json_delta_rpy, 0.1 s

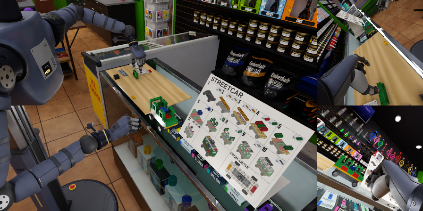R 451 -48 73, 78 37 -50, 45 21 87, 0, tips 21 43 81, 18 44 123, 6 43 74, -10 40 66, -22 39 60. L 411 472 96, 0 0 -100, -54 84 0, 49, tips 15 -3 124, 15 -90 125, 6 -44 74, -10 -40 66, -22 -39 60. Base. Camera 511 -748 674, 2 82 -58, 100 -3 0

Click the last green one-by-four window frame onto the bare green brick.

{"left": {"position": {"x": -3.9, "y": 11.6, "z": -3.4}, "rotation": {"roll": 0.2, "pitch": -0.1, "yaw": -2.1}}}
